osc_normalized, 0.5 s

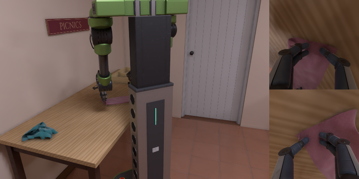R 521 -154 18, -1 0 -100, -89 46 1, 26, tips 0 -22 146, 12 21 146, -12 21 147. L 541 131 25, -31 0 -95, 95 8 -31, 27, tips 0 23 146, 12 -21 147, -12 -21 147. Base. Camera -1133 547 726, 86 -37 -34, -41 -91 -3

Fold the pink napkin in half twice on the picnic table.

[-0.004, -0.002, -0.026, -0.001, 0.000, -0.014, 0.58, 0.000, 0.000, 0.000, 0.000, 0.000, 0.000, 0.000, 0.000, 0.000, 0.000, 0.000, 0.000, 0.000, 0.000, 0.000, 0.57, 0.000, 0.000, 0.000, 0.000, 0.000, 0.000, 0.000, 0.000, 0.000, 0.000, 0.000, 0.000]
